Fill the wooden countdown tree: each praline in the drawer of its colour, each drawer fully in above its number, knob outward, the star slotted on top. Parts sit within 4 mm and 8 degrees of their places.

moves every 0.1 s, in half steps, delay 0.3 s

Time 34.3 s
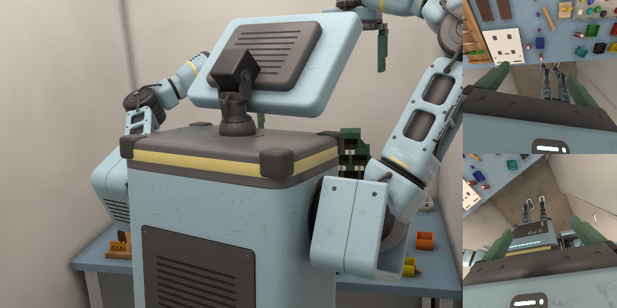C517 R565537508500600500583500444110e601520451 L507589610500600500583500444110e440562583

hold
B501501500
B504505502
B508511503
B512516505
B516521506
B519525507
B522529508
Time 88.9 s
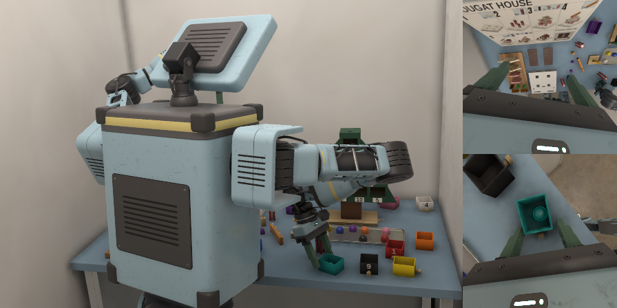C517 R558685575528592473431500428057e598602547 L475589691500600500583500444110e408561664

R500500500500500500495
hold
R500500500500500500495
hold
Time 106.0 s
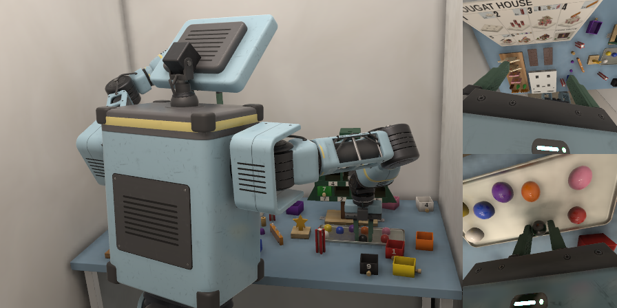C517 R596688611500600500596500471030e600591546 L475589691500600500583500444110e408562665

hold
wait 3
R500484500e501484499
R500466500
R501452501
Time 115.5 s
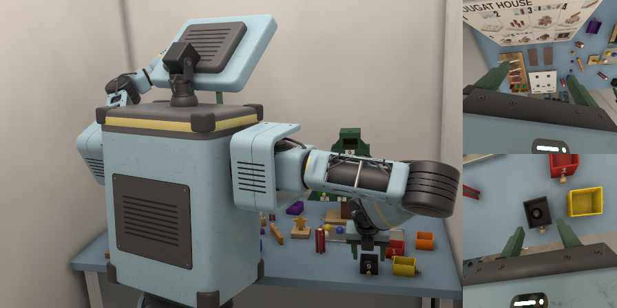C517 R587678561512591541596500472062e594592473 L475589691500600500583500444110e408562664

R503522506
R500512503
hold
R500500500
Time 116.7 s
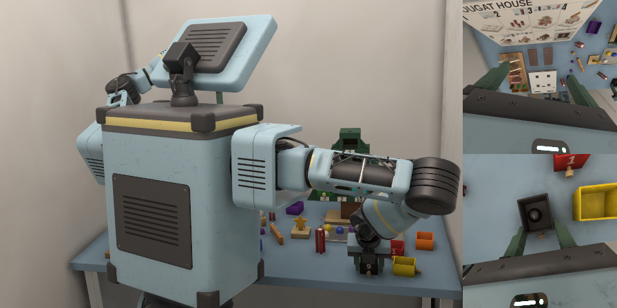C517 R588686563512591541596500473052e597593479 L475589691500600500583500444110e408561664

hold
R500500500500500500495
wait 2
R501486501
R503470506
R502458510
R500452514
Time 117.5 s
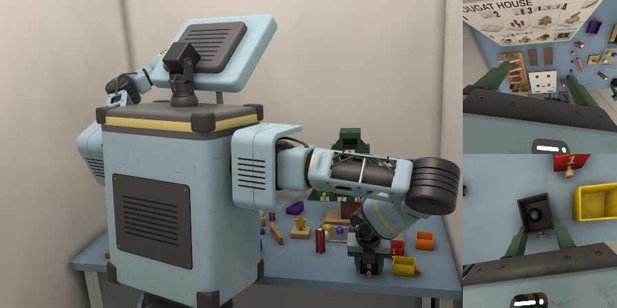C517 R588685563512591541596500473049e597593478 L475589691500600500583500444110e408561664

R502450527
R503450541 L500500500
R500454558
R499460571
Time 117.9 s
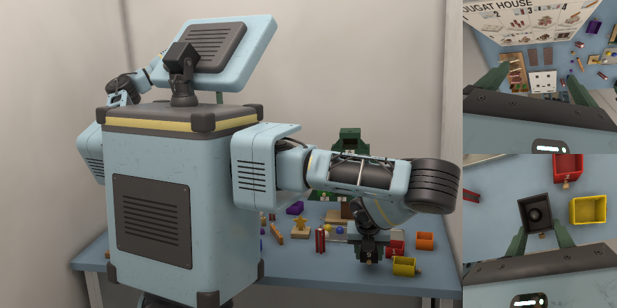C517 R588675566512591541596500473049e596591476 L475589691500600500583500444110e408561664

R498462581
R495464584503500500500
R495462586
R498462586
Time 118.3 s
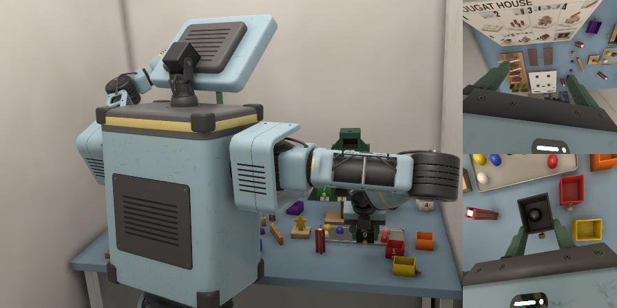C517 R588666581512591540596500473049e601590489 L475589691500600500583500444110e408561664

R501462586
R503462588
R502460585
R499460579
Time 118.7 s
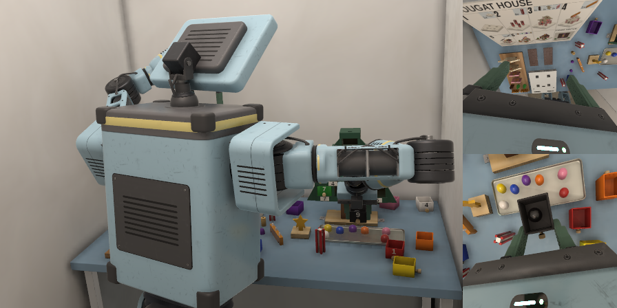C517 R588658599512590541596500473049e605587506 L475589691500600500583500444110e408561664

R499460574
R501466566
R503478558
R506488552
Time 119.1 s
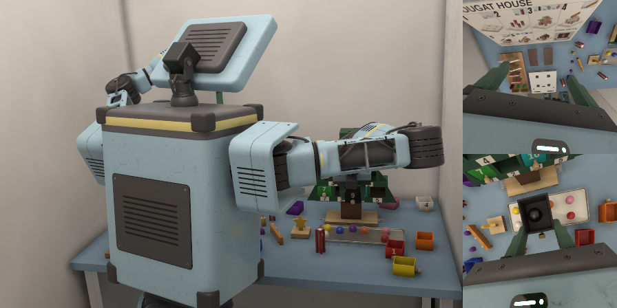C517 R588650617512590541596500473049e605583522 L475589691500600500583500444110e408561664

R507494545
R510498537
R506500528
R505500521
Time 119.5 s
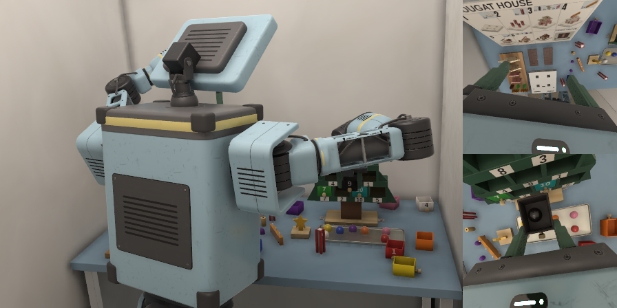C517 R589646628512590541596500473049e604582532 L475589691500600500583500444110e408561664

R502500513
hold
hold
hold
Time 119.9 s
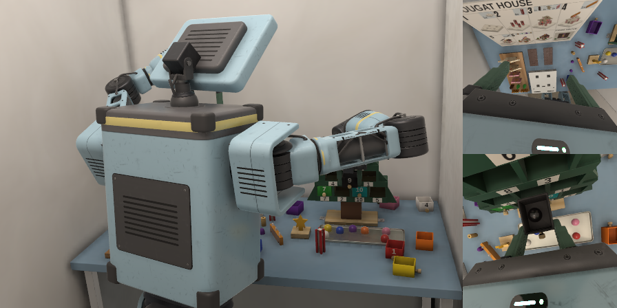C517 R590646633512590541596500473049e603583537 L475589691500600500583500444110e408561664

hold
hold
R501502499
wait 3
R500500503
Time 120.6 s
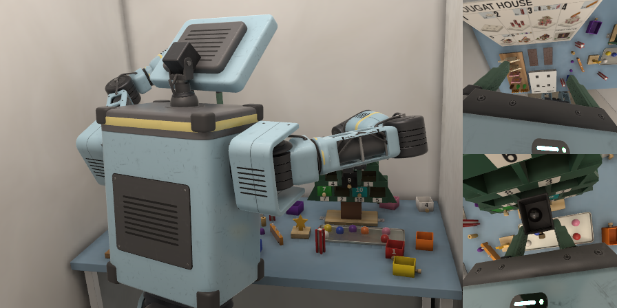C517 R590646633512590541596500473049e603583536 L475589691500600500583500444110e408561664

R500500508
R500500511500498500500
R502500513
R502500513
R500500511
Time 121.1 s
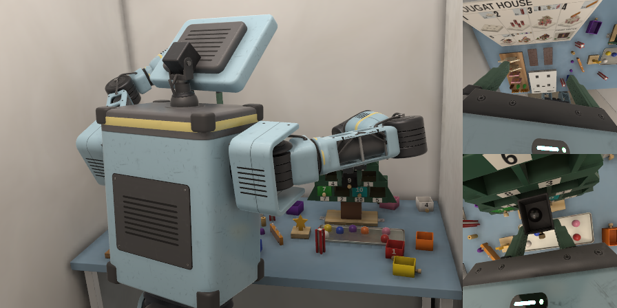C517 R591647634512590541596500473049e602583538 L475589691500600500583500444110e408561664

R502500510
R503498511
R503498514e496494510
R503500514
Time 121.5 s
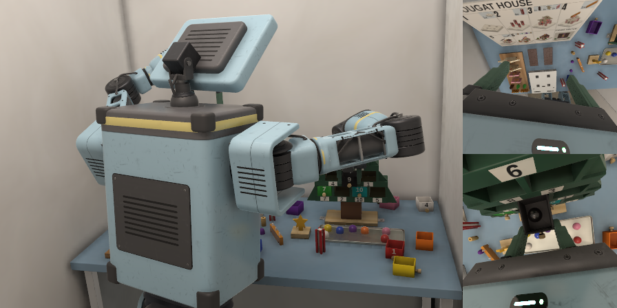C517 R591647637511590541596500473049e602583540 L475589691500600500583500444110e408561664

R502500513
R500500511501500501500
R502500510
R502500510
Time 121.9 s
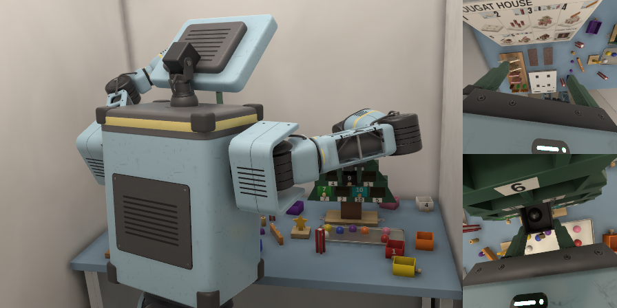C517 R592647639512590541596500473049e601582542 L475589691500600500583500444110e408561664

R502500510
R502500513
R502500513
R502500513
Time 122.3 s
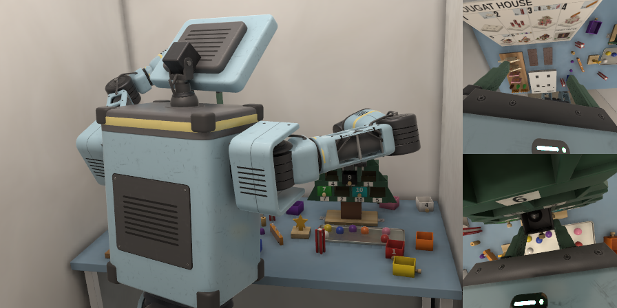C517 R592647642511590542596501473049e600583544 L475589691500600500583500444110e408561664

R500500511
R502500510
R502500510
hold
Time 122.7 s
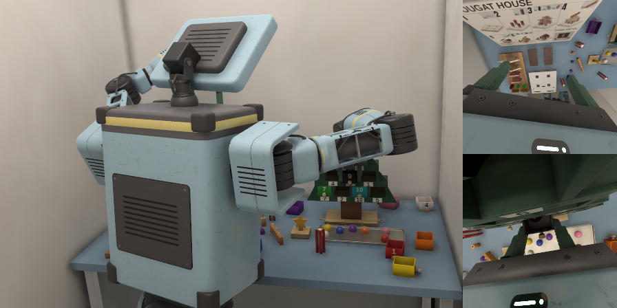C517 R593647644511590542596500473049e600583546 L475589691500600500583500444110e408561664

hold
hold
R499500499500500500514
R499500499500500500507
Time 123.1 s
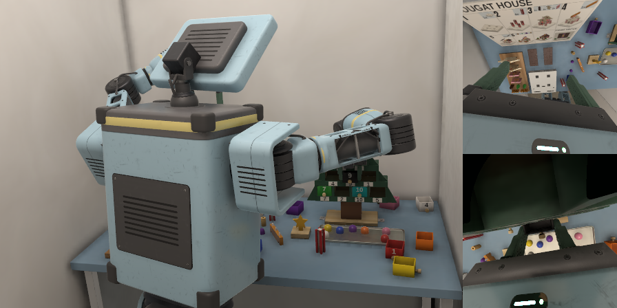C517 R593647645511590542596500473049e599583547 L475589691500600500583500444110e408561664

R500500500
hold
R500502497503500500500
R498502490507500498500
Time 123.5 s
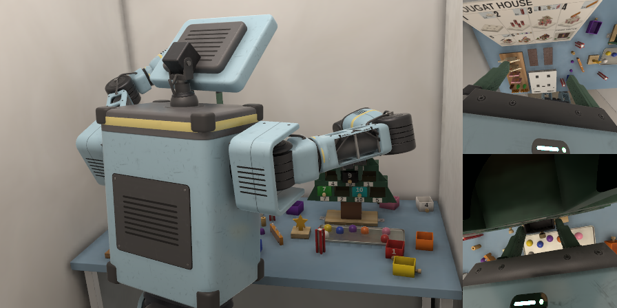C517 R593647645511590542596500473056e599583547 L475589691500600500583500444110e408561664

R498502484508500497500
R494500483508500497500
R494502483508502497500
R495502485510502498500
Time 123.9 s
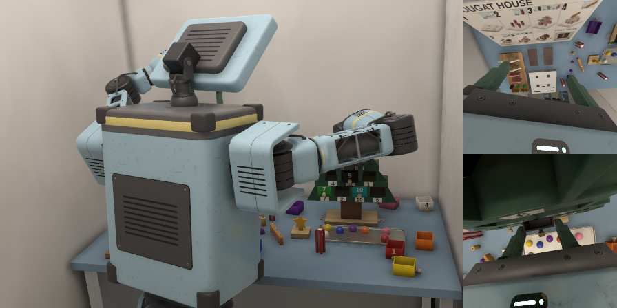C517 R593647644512588545596500473056e600584544 L475589691500600500583500444110e408561664

R498502487507500498500
hold
R501500499
hold
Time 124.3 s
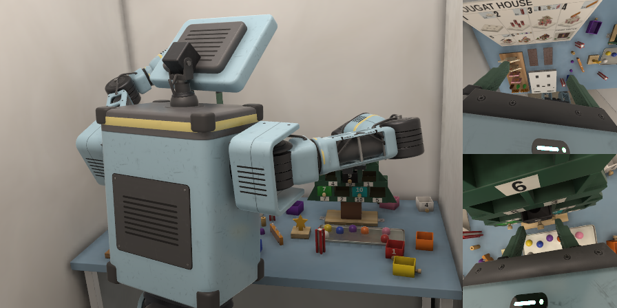C517 R592647640514585551596500473056e602584539 L475589691500600500583500444110e408561664

hold
R500500500500500500495
hold
R500500500500500500495
hold
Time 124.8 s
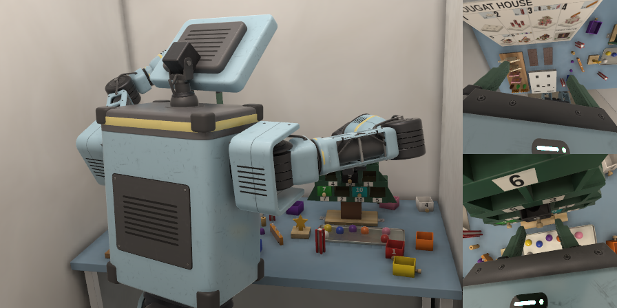C517 R592647640515585551596500473052e602584539 L475589691500600500583500444110e408561664

R500500500500500500495
hold
R500500500500500500495
hold
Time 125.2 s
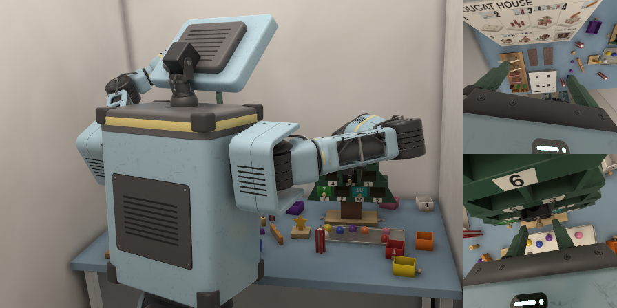C517 R592647640515585551596500473042e602584539 L475589691500600500583500444110e408561664

R500500500500500500495
hold
R500500500500500500495
hold
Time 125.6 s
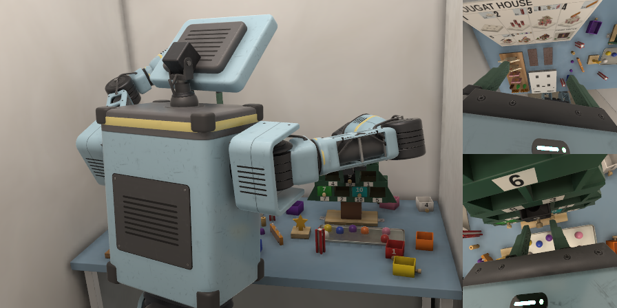C517 R592647640515585551596500473032e602584539 L475589691500600500583500444110e408561664

R500500500500500500495
hold
hold
hold
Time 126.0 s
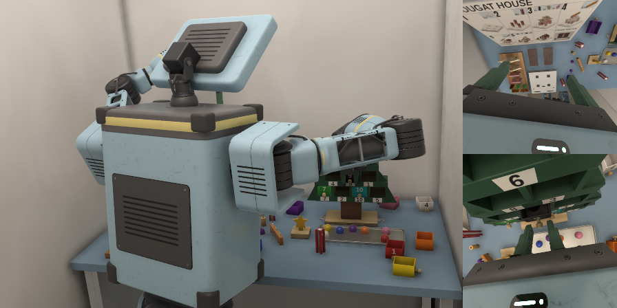C517 R592647640515585551596500473022e602584539 L475589691500600500583500444110e408561664

R500500503
R502500507
R503500508
R503500508
R502500510
R502500510
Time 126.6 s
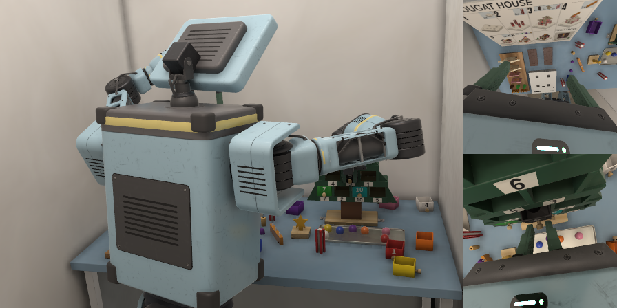C517 R592647641515585551596500473022e602584540 L475589691500600500583500444110e408561664

R502500510
R502500510
R503500511
R506498511
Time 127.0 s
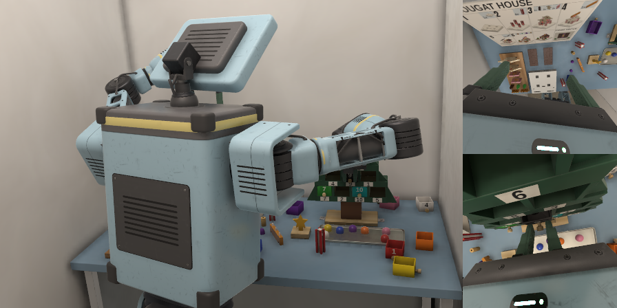C517 R593647643515585551596500473022e601585541 L475589691500600500583500444110e408561664

R503498508
R500500506
hold
R501500501
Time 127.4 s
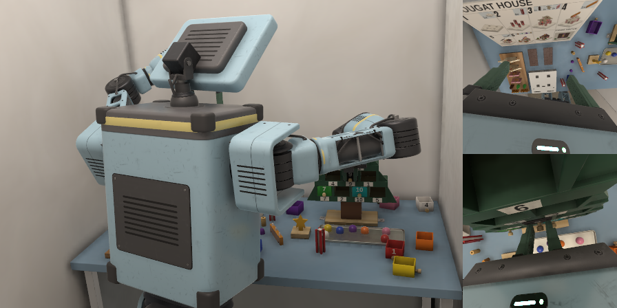C517 R594647645514585551596500473022e601585543 L475589691500600500583500444110e408561664

R502500504
hold
R500498506
hold
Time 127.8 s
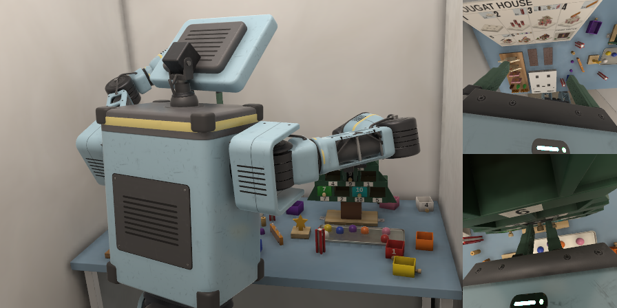C517 R594647646514585551596500473022e601585544 L475589691500600500583500444110e408561664

R500500500500500500500
R501500501
hold
hold
hold
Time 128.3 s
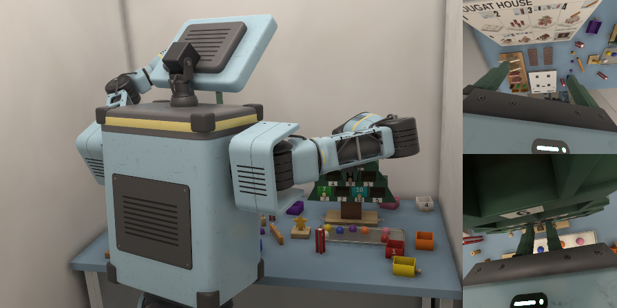C517 R594647646514585550596500473022e601585544 L475589691500600500583500444110e408561664

hold
R494498486503500500514
R489498468
R493506449497502500500
R501514441492506503500
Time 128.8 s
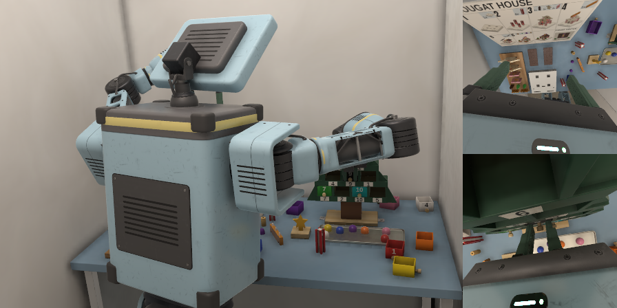C517 R593647645514585551596500473025e601585543 L475589691500600500583500444110e408561664

R517532442483512506500
R531550450476518508500
R537562452473520511500
R535560451472522512500
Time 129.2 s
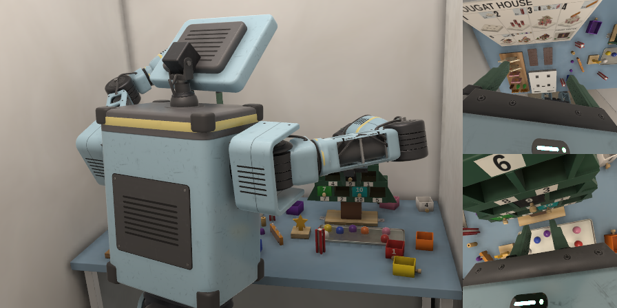C517 R594650633515588545595500468036e603585535 L475589691500600500583500444110e408561664

R537558449474522514500
R538554451474520514500
R537552452476520513500
R536546457478518512500
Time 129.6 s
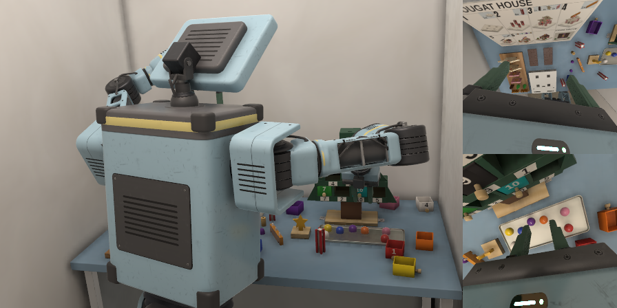C517 R601663623512596525589501453036e603589535 L475589691500600500583500444110e408561664

R531542461481516512500
R525534468485514510500
R519528474489510509500
R512520481492506506500
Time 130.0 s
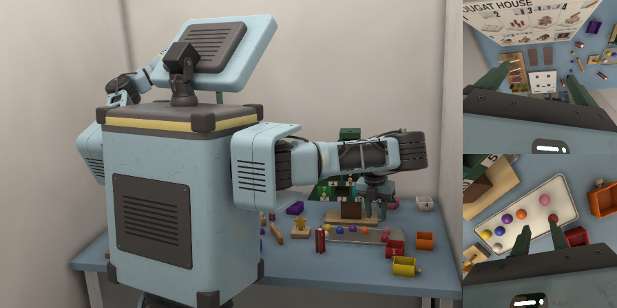C517 R609673613504600507581501442036e603593536 L475589691500600500583500444110e408561664

R507512490496504502500
hold
R501500499500500500500
hold
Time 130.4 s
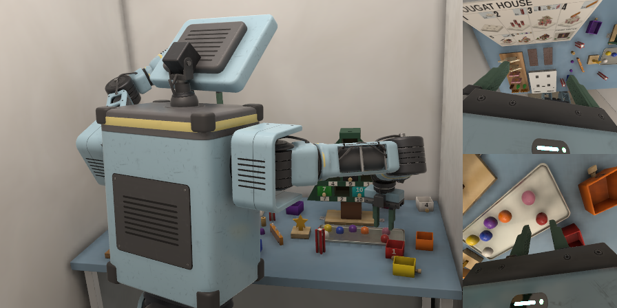C517 R612678609500600501578501437036e602595537 L475589691500600500583500444110e408561664

hold
R500508500
R501518501
R501524501
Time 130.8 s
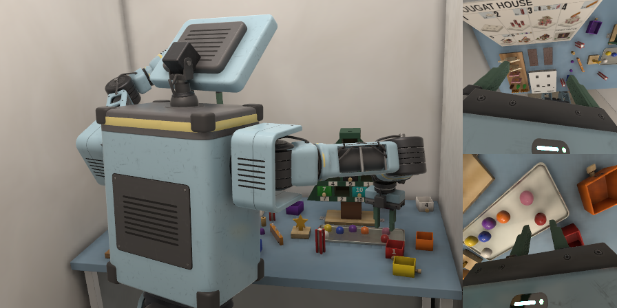C517 R612678609500600501578501437036e602595537 L475589691500600500583500444110e408561664

R500524500e496506510
R500526500
R500524500500500500500
R499526499
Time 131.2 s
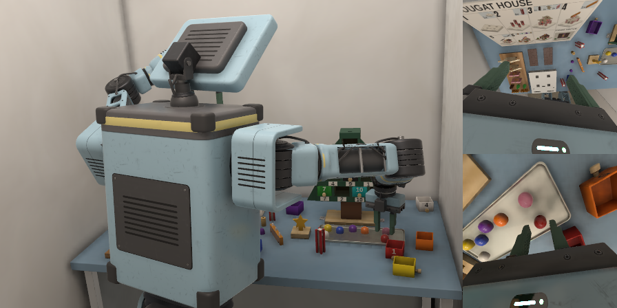C517 R612683609500600501578501437036e602597538 L475589691500600500583500444110e408561664

R499520501
hold
R500502500
hold
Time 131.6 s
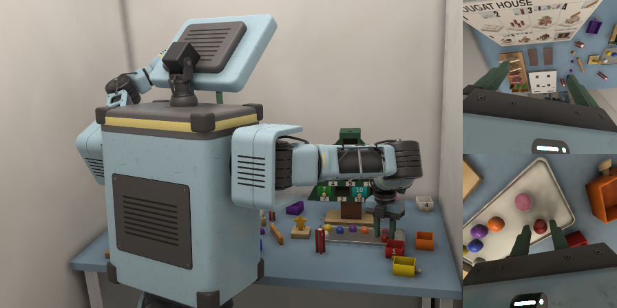C517 R612688609500600501578501437036e601599539 L475589691500600500583500444110e408561664

hold
R500500500500500500497
hold
R500500500500500500497
hold
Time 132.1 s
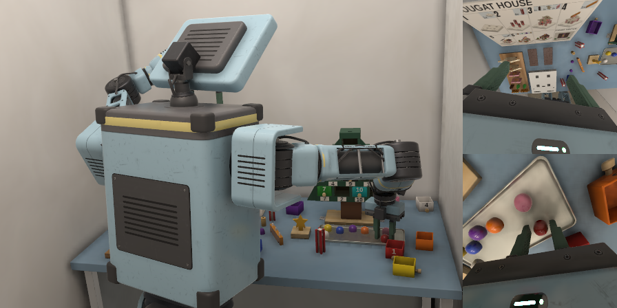C517 R612688609500600501578501437035e601600539 L475589691500600500583500444110e408561664

R500500500500500500497
hold
R500500500500500500497
hold
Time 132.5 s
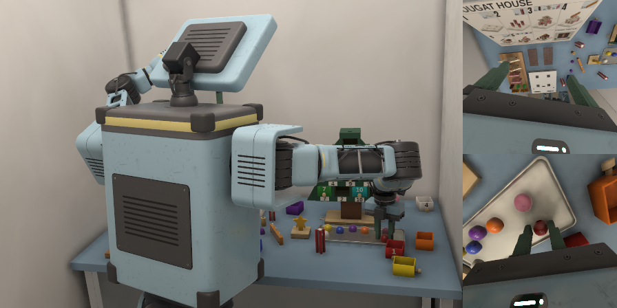C517 R612688609500600501578501437027e601600539 L475589691500600500583500444110e408561664

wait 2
R501486501
R503468503
R501452501
R498448496500502500500
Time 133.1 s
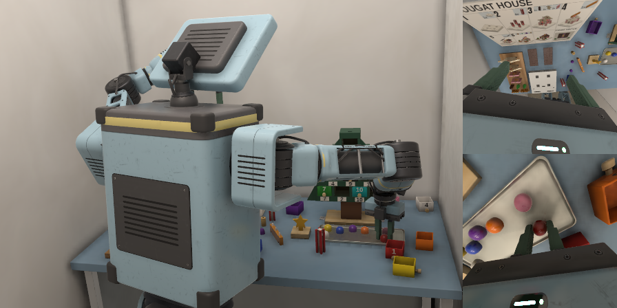C517 R612687609500600501578500437026e601599539 L475589691500600500583500444110e408561664

R500454492500510500500
R501468487499520501500
R502484483499528501500
R501496482500532500500
